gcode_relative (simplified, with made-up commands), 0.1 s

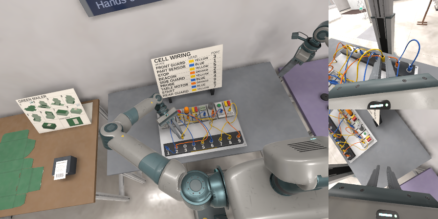R 601 -340 276, 0 30 -95, 71 -67 -21, 26. L 400 261 118, -73 -43 -54, -51 86 0, 13. Base. Camera 29 250 1163, 47 7 -88, -13 -98 -15

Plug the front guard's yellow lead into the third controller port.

T2 G91 G1 X-0.8 Y0.3 Z-4.9 A0.0 B0.0 C0.0 S0.5
